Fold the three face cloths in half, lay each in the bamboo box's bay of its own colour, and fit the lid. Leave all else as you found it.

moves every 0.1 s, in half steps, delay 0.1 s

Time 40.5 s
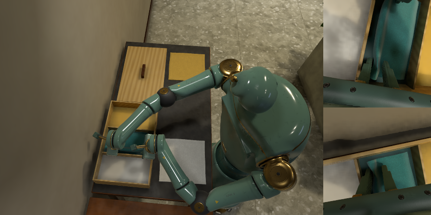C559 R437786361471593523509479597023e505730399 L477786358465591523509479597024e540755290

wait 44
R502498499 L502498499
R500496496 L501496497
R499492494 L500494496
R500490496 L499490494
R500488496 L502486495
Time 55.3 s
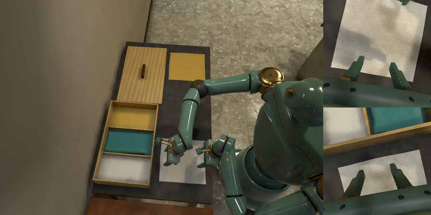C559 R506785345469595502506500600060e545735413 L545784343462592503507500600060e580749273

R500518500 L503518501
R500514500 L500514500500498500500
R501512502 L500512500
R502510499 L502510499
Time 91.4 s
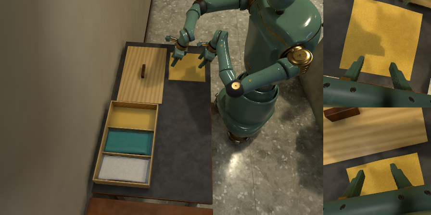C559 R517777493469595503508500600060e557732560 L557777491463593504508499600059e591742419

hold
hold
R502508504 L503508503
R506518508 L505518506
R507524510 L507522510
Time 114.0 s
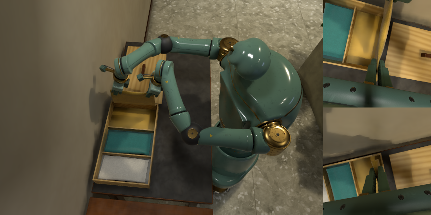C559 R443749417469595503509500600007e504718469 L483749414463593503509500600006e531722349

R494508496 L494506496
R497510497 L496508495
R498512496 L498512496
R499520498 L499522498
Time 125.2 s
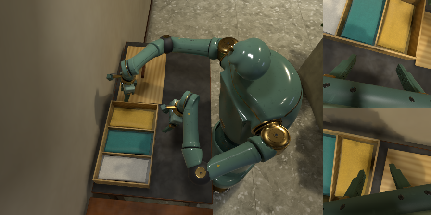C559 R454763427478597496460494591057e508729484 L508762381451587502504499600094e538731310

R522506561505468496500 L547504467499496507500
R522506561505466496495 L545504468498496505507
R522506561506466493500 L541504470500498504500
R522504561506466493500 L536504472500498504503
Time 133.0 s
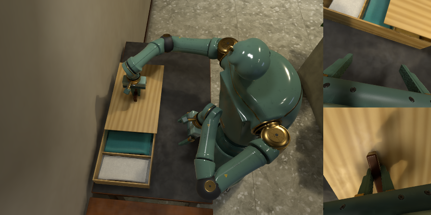C559 R467765421500600500400500509018e506728477 L522764370445584501501500600110e544728299

R496496425
R497498427
R498496428
R497496433
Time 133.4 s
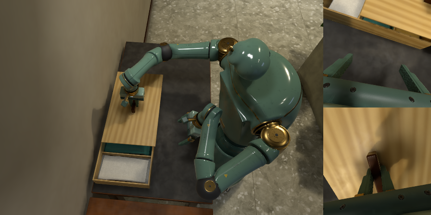C559 R466765405500600500400500509018e504728462 L522764370445584501501500600110e544728299

R496498438
R495500441
R497498446
R500496467
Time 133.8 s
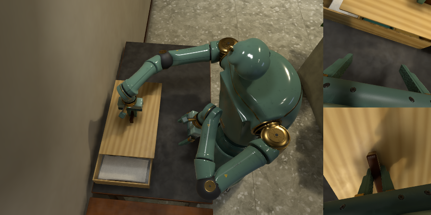C559 R464766392500600500400500509018e504727448 L522764370445584501501500600110e544728299

hold
hold
R501496502500502500500
hold
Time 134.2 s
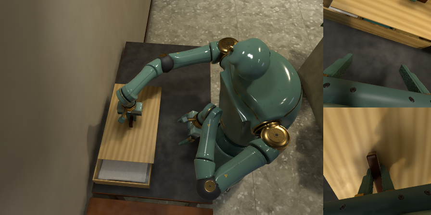C559 R464766389500600500400500509018e504727447 L522764370445584501501500600110e544728299

hold
hold
L502498504 B501501500
L502498510 B501504500
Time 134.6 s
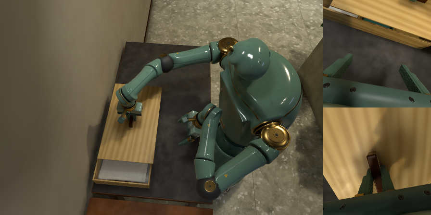C559 R464766389500600500400500510018e504727447 L522764371445584501501500600110e543728299

L504500514 B502506500
L506500517 B503508500
L504498522 B504510500
L505498524 B505512500
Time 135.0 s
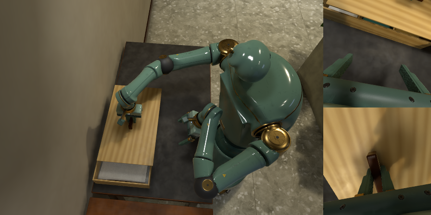C559 R464766386500600500400500510018e504727443 L522764371445584501500500600110e540726299

L506498528 B505513500
L505498531 B505514500
L505498531e485494534 B506514500
L505498531 B506514500
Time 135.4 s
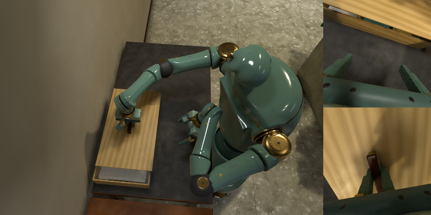C559 R463766379500600500400500510018e503727437 L522764371445584500501500600110e536723300

L505500529 B505514500
L506498526 B505512500
L506498523 B504511500
L503498521 B503509500
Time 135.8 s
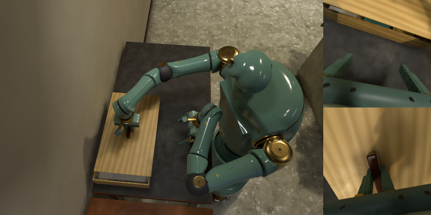C559 R462766374500600500400500510018e502727431 L522764370445584500500500600110e532721301

L504498514 B503507500
L504498509 B502504500
hold
hold
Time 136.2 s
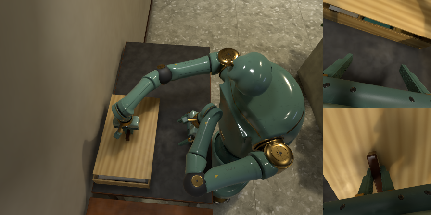C559 R462766372500600500400500510018e502727429 L522764370445584501501500600110e531721301

hold
hold
hold
hold
R501498497
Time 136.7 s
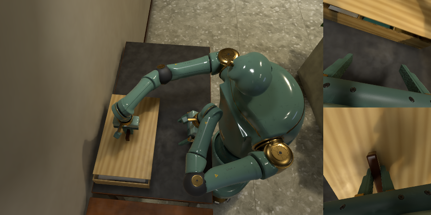C559 R462766372500600500400500510018e502727429 L522764370445584501501500600110e531721301

R500502496
R498504492
R497506493
R496508491
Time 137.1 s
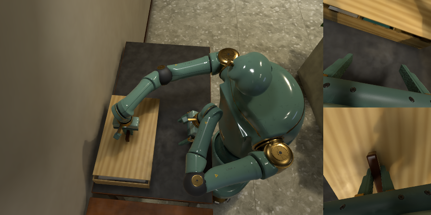C559 R461767370500600500400500509018e502728427 L522764370445584501501500600110e531721301

R496508491
R498508490
R498506490
R498504492
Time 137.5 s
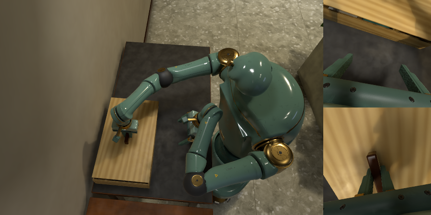C559 R460770368500600500400500510018e503729424 L522764370445584501501500600110e531721301

R499502494
R500500496500498500500
hold
R501496502
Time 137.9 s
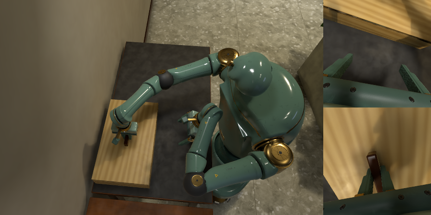C559 R459771367500600500400500509018e503729423 L522764370445584501501500600110e531721301

hold
hold
R503496501
R503498503
R502500504
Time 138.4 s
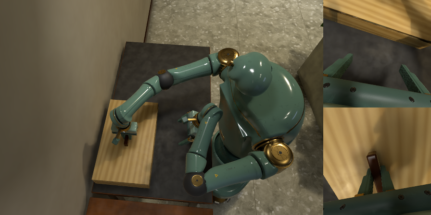C559 R460772368500600500400500509018e503729423 L522764370445584501501500600110e531721301

R501500502
R502500499
R502500499
R502502499
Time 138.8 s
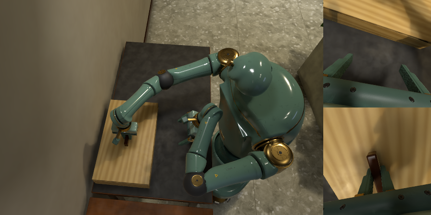C559 R459773368500600500400500509018e504730423 L522764370445584501501500600110e531721301

R502502499
R503500501
R503502501
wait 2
R504500500
R506498499
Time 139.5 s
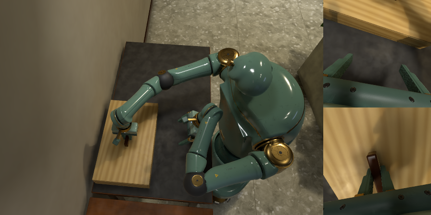C559 R460773368500600500400500509018e504730423 L522764370445584501501500600110e531721301

hold
hold
R502500499
R502502499
R502506499
